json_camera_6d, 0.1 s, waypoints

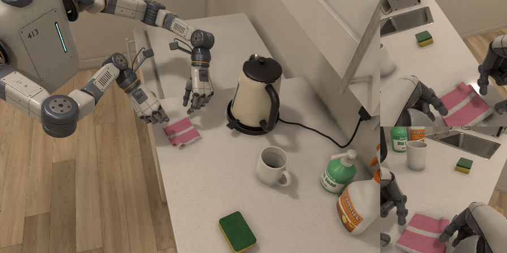R -85 -37 1080, 41 44 80, 46 66 -60, 11, tips 15 28 124, 15 65 125, 7 44 74, -10 40 66, -21 39 59. L -8 -65 1105, -36 72 59, -35 -69 63, 11, tips 16 -28 124, 15 -66 125, 7 -43 74, -10 -40 66, -22 -39 59. Camera 1782, 0 -64 -77
{"right": {"position": [-0.085, -0.037, 1.080], "rotation": [0.791, -0.608, -0.067, 0.456, 0.660, -0.597], "gripper": 0.011, "thumb": [0.015, 0.028, 0.124], "index": [0.015, 0.065, 0.125], "middle": [0.007, 0.044, 0.074], "ring": [-0.010, 0.040, 0.066], "little": [-0.021, 0.039, 0.059]}, "left": {"position": [-0.008, -0.065, 1.105], "rotation": [-0.864, -0.026, -0.503, -0.347, -0.693, 0.632], "gripper": 0.011, "thumb": [0.016, -0.028, 0.124], "index": [0.015, -0.066, 0.125], "middle": [0.007, -0.043, 0.074], "ring": [-0.010, -0.040, 0.066], "little": [-0.022, -0.039, 0.059]}}

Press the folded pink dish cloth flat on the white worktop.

{"right": {"position": [-0.084, -0.037, 1.080], "rotation": [0.791, -0.608, -0.065, 0.456, 0.659, -0.598], "gripper": 0.011, "thumb": [0.015, 0.029, 0.124], "index": [0.016, 0.065, 0.125], "middle": [0.007, 0.044, 0.074], "ring": [-0.010, 0.040, 0.065], "little": [-0.021, 0.039, 0.059]}, "left": {"position": [-0.009, -0.067, 1.105], "rotation": [-0.863, -0.032, -0.504, -0.346, -0.690, 0.636], "gripper": 0.012, "thumb": [0.016, -0.029, 0.124], "index": [0.015, -0.066, 0.125], "middle": [0.006, -0.043, 0.074], "ring": [-0.010, -0.040, 0.066], "little": [-0.022, -0.039, 0.059]}}
